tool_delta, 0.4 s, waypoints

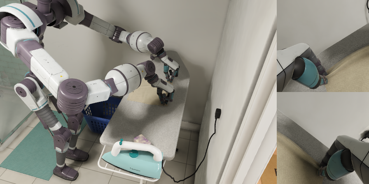R 164 855 1083, 0 100 0, 99 -1 -16, 0, tips 22 49 154, 25 68 156, 8 54 88. L 225 855 1326, 0 100 -1, -97 1 25, 0, tips 21 -49 154, 27 -65 156, 9 -54 89. Camera 1755, 1 59 81, 100 -1 0

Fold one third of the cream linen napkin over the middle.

R500497496501500500500t501518494i503479492m500500493 L500501496500500500500t502480493i501518493m500500493
